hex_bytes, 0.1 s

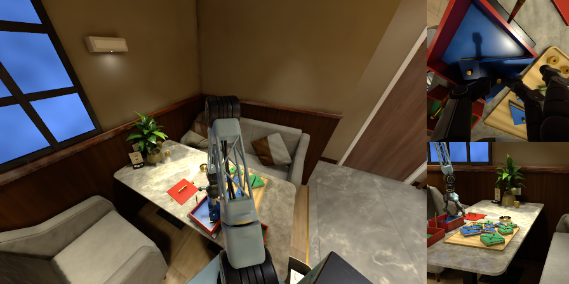R 2 912 621, 0 100 0, 0 0 100, 8, tips 0 -14 175, 30 94 176, 0 17 178, -30 94 176. Base. Camera 1020, 0 55 84, 100 0 0

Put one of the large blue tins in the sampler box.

80D80584D800800800FFF800800800800800800800800800800800800800800800
